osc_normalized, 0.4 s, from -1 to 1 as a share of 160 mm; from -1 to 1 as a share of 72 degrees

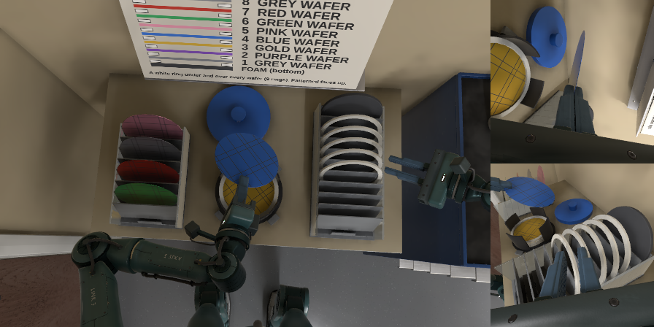R 487 -282 1031, 33 84 -44, 94 -33 6, 16. L 431 43 1026, 88 -9 -46, 43 -25 87, 0. Base. Camera 309 29 1957, 17 1 -98, 6 -100 0

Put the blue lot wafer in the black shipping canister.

[-0.005, -0.169, -0.185, -0.129, 0.104, 0.226, 0.71, -0.361, -0.032, -0.175, -0.134, 0.013, 0.062, 1.00, 0.000, 0.000, 0.000]
